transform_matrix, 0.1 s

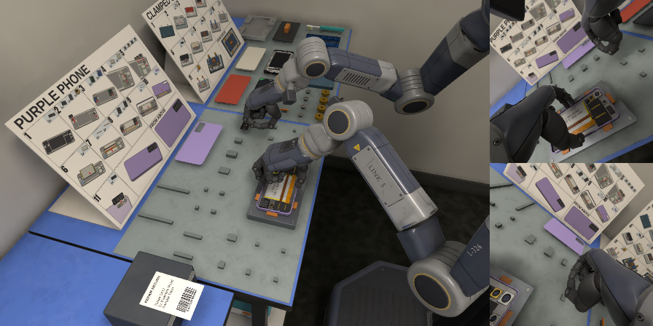R 538 -151 50, -1 0 -100, 100 1 -1, 0, tips 18 39 106, 20 50 107, 6 44 65, -10 42 57, -22 41 52. L 445 1 41, 0 0 -100, -100 0 0, 63, tips 15 -8 124, 23 -85 125, 6 -85 125, -10 -40 66, -22 -39 60. Base. Camera 346 537 636, 23 -67 -71, -95 -30 -3
right matrix: -0.007 1.000 -0.012 0.538 1.000 0.007 -0.004 -0.151 -0.004 -0.012 -1.000 0.050; gripper: 0.000; thumb: 0.018 0.039 0.106; index: 0.020 0.050 0.107; middle: 0.006 0.044 0.065; ring: -0.010 0.042 0.057; little: -0.022 0.041 0.052
left matrix: 0.005 -1.000 0.001 0.445 -1.000 -0.005 -0.004 0.001 0.004 -0.001 -1.000 0.041; gripper: 0.063; thumb: 0.015 -0.008 0.124; index: 0.023 -0.085 0.125; middle: 0.006 -0.085 0.125; ring: -0.010 -0.040 0.066; little: -0.022 -0.039 0.060
base: 0.000 0.000 0.000

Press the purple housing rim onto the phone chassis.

right thumb: 0.018 0.043 0.104; index: 0.020 0.048 0.105; little: -0.021 0.041 0.052
left matrix: 0.005 -1.000 0.019 0.445 -1.000 -0.005 0.001 0.001 -0.001 -0.019 -1.000 0.037; thumb: 0.015 -0.008 0.125; index: 0.023 -0.086 0.125; little: -0.021 -0.039 0.060
